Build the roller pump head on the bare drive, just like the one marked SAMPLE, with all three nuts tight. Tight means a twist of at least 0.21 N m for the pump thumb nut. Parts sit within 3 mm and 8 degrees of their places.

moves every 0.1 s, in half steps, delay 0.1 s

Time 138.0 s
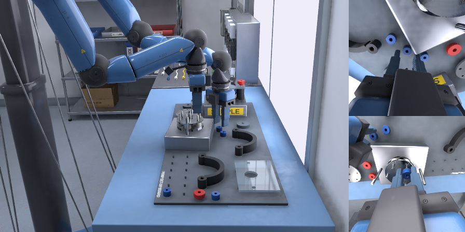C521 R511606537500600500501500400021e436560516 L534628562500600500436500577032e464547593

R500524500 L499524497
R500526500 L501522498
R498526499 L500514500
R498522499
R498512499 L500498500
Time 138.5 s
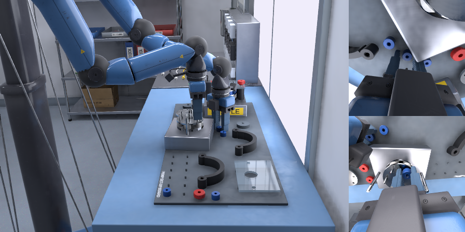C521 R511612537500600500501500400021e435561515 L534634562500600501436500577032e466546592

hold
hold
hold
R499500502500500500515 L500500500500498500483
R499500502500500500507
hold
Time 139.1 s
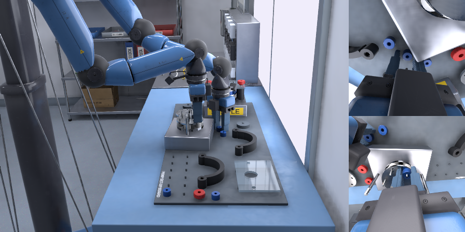C521 R511613537500600500501500400021e435561515 L534634562500600501435500576032e466546592

hold
hold
hold
R500486500 L500488500500500500492
R500464500 L498468499
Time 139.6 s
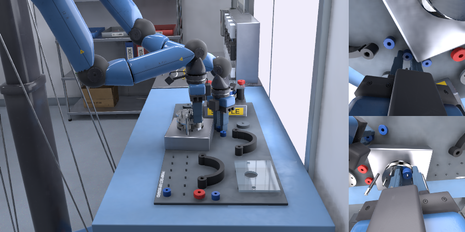C521 R511613537500600500501500400028e435561515 L534633562500600500435500576020e465546592

R496442489 L494444499
R490426475 L489420495500496500500
R482442451500502500504 L477410484500488500500
R473482420500504500500 L457416470500476500500
R467512399499504502500 L440430455502466501500
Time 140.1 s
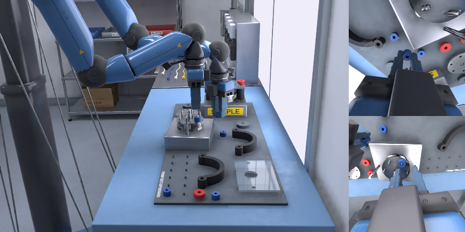C521 R508599529500600500501500400028e432562512 L531615560501600500430501572020e456552594

R466522396499504502500 L428442447501462503500
R465524398500504500500 L436464453501466503500
R467524399500504500500 L457494470499476502500
R468524402 L478508485499486502500
R465526403497504501500 L491506496
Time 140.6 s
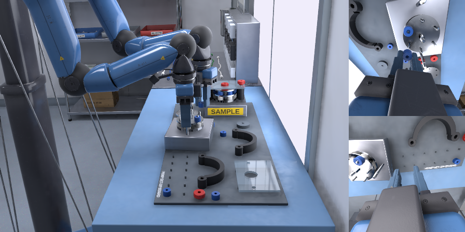C521 R499605501500600501497501400032e421564506 L515605549500600501413500549020e449555592

R466526401 L498502499
R467524399498504499500
R467526399498504499500
R464528397497504501500
R468540406497504501500
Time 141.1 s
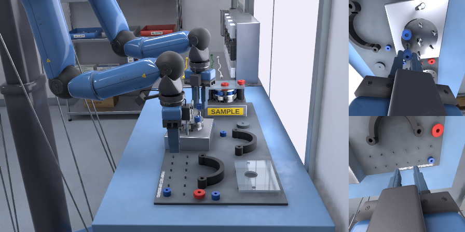C521 R490612474500600501493501400032e417565503 L515606549500600500412500548020e449555592

R475558423
R483566449500502500500
R491560478
R498542495
R500518500
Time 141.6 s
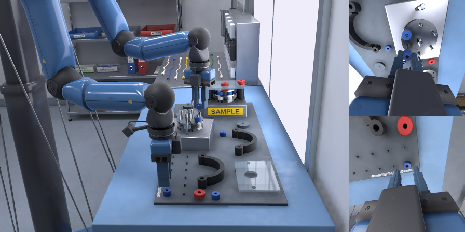C521 R484627460500600501491501400032e417565501 L515606548500600501412500548020e449555592

hold
hold
hold
R502510501 L500508500
R504522500 L500518500
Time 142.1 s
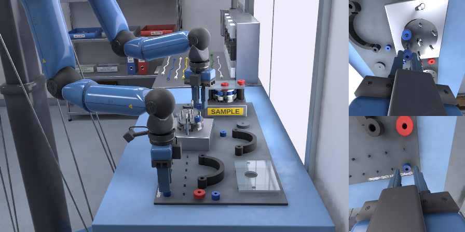C521 R485628460500600500491500400032e417565501 L515606548500600501412500548020e449555592

R503526499 L500524500
R500522500 L500528500
R500512500 L500526500
L497522501
R500500500
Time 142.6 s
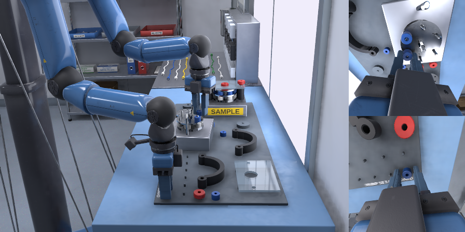C521 R485634460500600500491500400032e418565501 L515613548500600501412500548020e448556592

L500504500
L500502500
hold
R500500500500500500483 L500502500501500498514
L500502500500500500507
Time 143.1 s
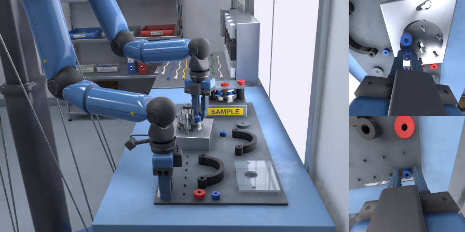C521 R485634460500600500491500400032e418565501 L515613548500600501412500548020e448556592

L500502500500500500500
hold
hold
hold
R500496500 L500496500
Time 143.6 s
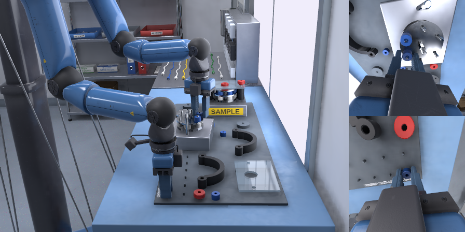C521 R485634460500600500491500400021e418565501 L515614548500600501412500548027e448556592

R502478501500500500492 L500482500
R501460507 L501466503500496500500
R505450536 L507460517500480500500
R509448567500498500500 L515466534500462500505
R511456590 L524498552500444500500
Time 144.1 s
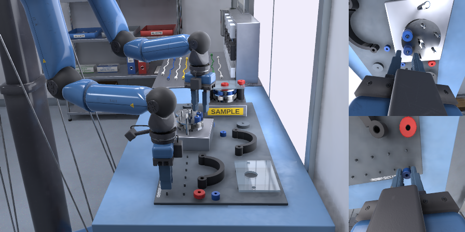C521 R486625465500600500492500400021e415565503 L516607551501600501408500539027e449556593

R512464602500496500500 L530532562500430500500
R512470606 L533548565500424500500
R515472605502496501500 L533548561500426500500
R516474604 L528556552500436500500
R514472603502498501500 L522562542501450498500
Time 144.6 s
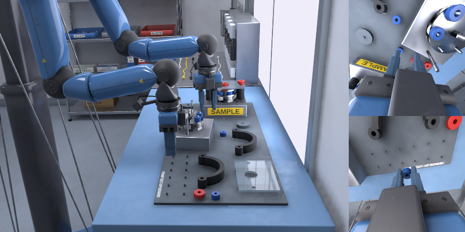C521 R490615493500600499495499400021e412565507 L524616567499600500403500474032e451556599

R513470605502496501500 L513556524501472498500
R513470605 L504542506
R514472607502498501500 L500522500
R516472608503496499500
R514472607
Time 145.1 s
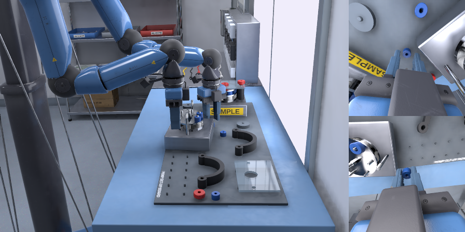C521 R494608521500600499498499400021e418565510 L526628571500600501409500457032e453555599

R513474600502496501500
R510492574
R507510544
R504514520
hold
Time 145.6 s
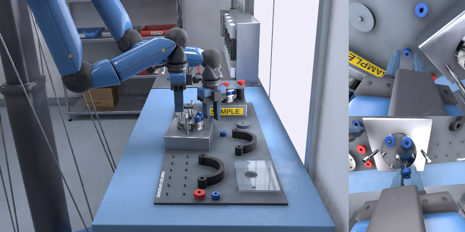C521 R496605541499600500500500400021e424564514 L526628571500600501409500458032e453555599

hold
hold
R496506498 L498512499
R495516497 L497522501
R496524498 L499526502
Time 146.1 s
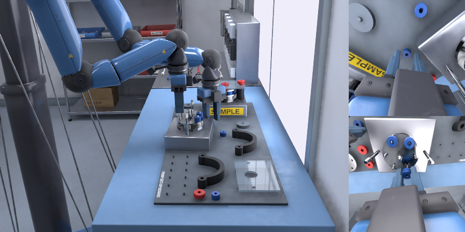C521 R496607541499600500500500400021e423564514 L526630571500600501409500458032e453555599

R498528499 L500522500
R498528499 L498514499
R499522502
R499512502
L500498500
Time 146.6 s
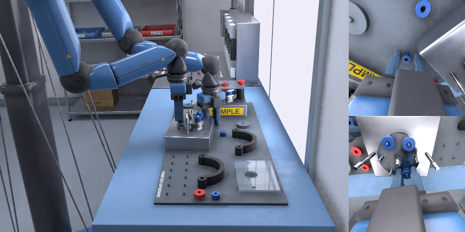C521 R496613541499600500500500400021e422564513 L526634571500600501409500458032e454555599

hold
hold
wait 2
L502500501
hold
hold
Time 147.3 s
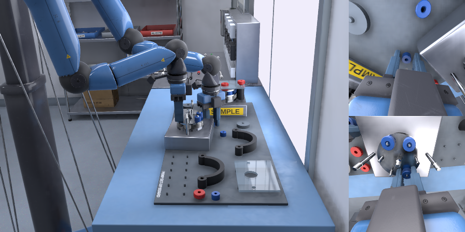C521 R496613541500600500500500400021e422564513 L526634571500600501409500458032e454555599

hold
R500500500500500500515 L500500500500500500483
R500500500500500500507
hold
L500498500
hold
R500500500
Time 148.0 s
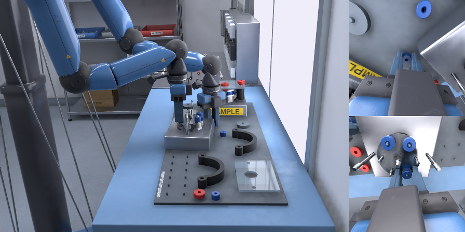C521 R496614541499600500500500400028e422564513 L526634571500600501409500458021e454555599

R500488500 L500490500500500500492
R500468500 L500476500
R501444494 L500454500
R503424479 L498430499
R510436453500502500504 L496412498
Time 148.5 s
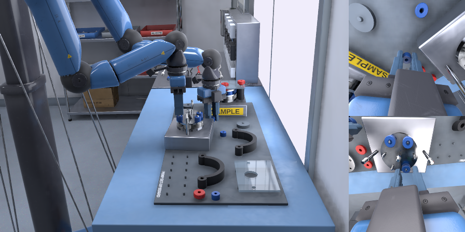C521 R496602539500600500500500400028e424564513 L526624571500600501409501458021e452556600

R516476423 L496406496
R521508403497502501500 L486412484499498502500
R523520395498504499500 L468424466499494502500
R524524396500504500500 L451440451501492503500
R521524399 L440458441501492503500
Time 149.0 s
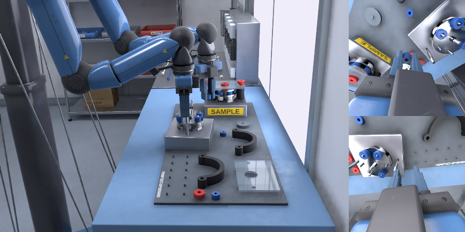C521 R502602514499600500497500400032e425564509 L520602565500600500411500454021e449557598

R522522401498502499500 L439480439500492500500
R522520401498504499500 L441504444500492500500
R522522401 L457524461
R521524399498502499500 L480536481499498502500
R523524400498504499500 L496532496
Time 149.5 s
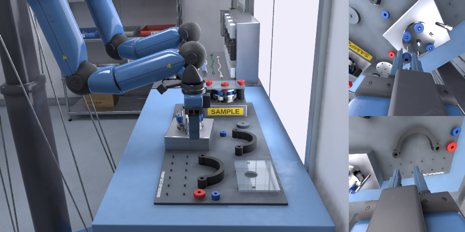C521 R507608487500600501495501400032e431562502 L507603553500600501414500450021e442559596

R523522400
R523522400498502499500 L502502501
R521520399498502499500
R518532409498504499500
R517556426
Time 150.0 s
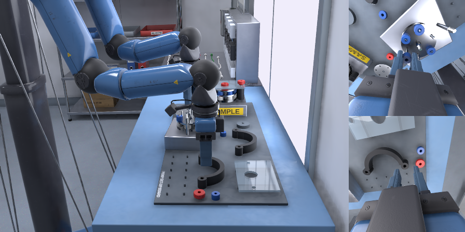C521 R513615460500600500492500400032e440558492 L507605553499600500414500450021e442559596

R510566452
R505558480 L500500500
R504540497
hold
R499502502
